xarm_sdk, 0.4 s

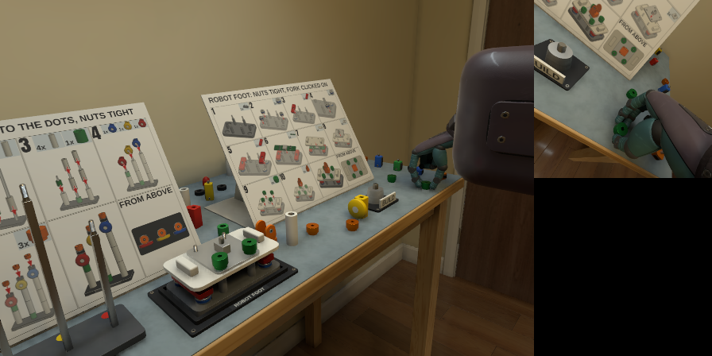R 410 -451 16, 0 0 -100, 100 0 0, 17, tips 15 31 124, 24 63 125, 6 63 125, -10 40 66, -21 39 59. Base. Camera 54 396 329, 71 -63 -31, -68 -73 -6
arm.set_servo_cartesian([409.7, -451.2, 16.4, -179.8, -0.1, 90.0])
arm.set_gripper_position(149)
arm.move_thumb(15.1, 31.1, 124.2)
arm.move_index(23.6, 62.6, 125.1)
arm.move_middle(6.1, 63.3, 125.0)
arm.move_ring(-10.0, 40.2, 66.0)
arm.move_little(-21.1, 38.8, 59.5)
base.move(0.0, 0.0, 0.0)

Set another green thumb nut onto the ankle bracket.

arm.set_servo_cartesian([409.4, -451.5, 21.5, -179.8, -0.1, 90.0])
arm.set_gripper_position(0)
arm.move_thumb(17.8, 61.1, 111.5)
arm.move_index(21.6, 46.6, 119.1)
arm.move_middle(5.1, 48.3, 118.0)
arm.move_ring(-9.9, 40.1, 60.8)
arm.move_little(-20.1, 39.3, 55.2)
base.move(0.0, 0.2, 0.0)
